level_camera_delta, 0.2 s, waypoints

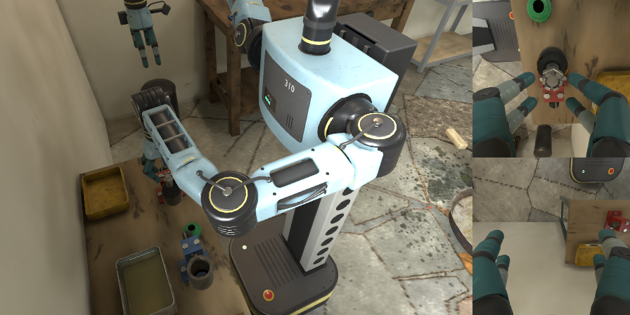R -271 444 867, 0 100 0, 41 0 -91, 112, tips 19 -66 131, 19 66 131, -19 66 131, -19 -66 131. L -187 621 541, 0 100 0, -94 0 -34, 39, tips 18 28 131, 19 -27 131, -19 -27 131, -19 28 131. Base. Camera 778, 0 72 69, 100 0 0

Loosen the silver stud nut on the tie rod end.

R500500500500500500500 L510500502500561500499t500500499i500500500m500500500r500500500
